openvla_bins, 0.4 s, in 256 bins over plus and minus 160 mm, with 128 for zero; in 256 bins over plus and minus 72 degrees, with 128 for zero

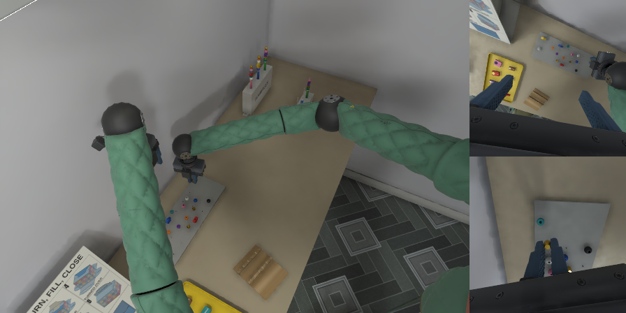R -166 92 1262, 2 60 80, 97 17 -15, 11. L -231 55 845, 2 60 80, 33 -76 56, 110. Base. Camera 1123, -2 -60 -80

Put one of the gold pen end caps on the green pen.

140 120 130 128 128 128 20 128 128 128 128 128 128 255 128 128 128
